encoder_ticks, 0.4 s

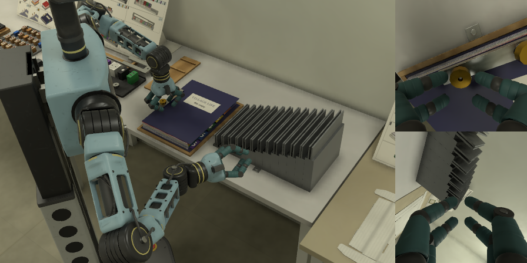R joints -9 64 -44 133 -60 -45 62, 443 -181 170, 96 23 -14, -5 65 76, 9, tips 19 -13 131, 19 13 131, -19 13 131, -19 -13 131. L joints 13 74 -47 131 56 -77 -113, 303 272 45, 0 0 -100, 97 23 0, 32, tips 19 24 109, 19 -24 109, -19 -24 109, -19 23 109. Torso joints 750. Base. Camera 105 -1153 1211, 16 72 -67, 96 -27 -7
1941,2771,1549,3556,1365,1536,2754,9,19,-13,131,19,13,131,-19,13,131,-19,-13,131,2191,2895,1516,3543,2682,1176,760,32,19,24,109,19,-24,109,-19,-24,109,-19,23,109,750,0,0,2048

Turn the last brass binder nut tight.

1940,2771,1549,3556,1363,1536,2755,9,19,-12,131,19,12,131,-19,13,131,-19,-12,131,2139,2885,1594,3511,2697,1170,1423,32,19,25,109,19,-24,109,-19,-23,109,-19,24,109,750,0,0,2048
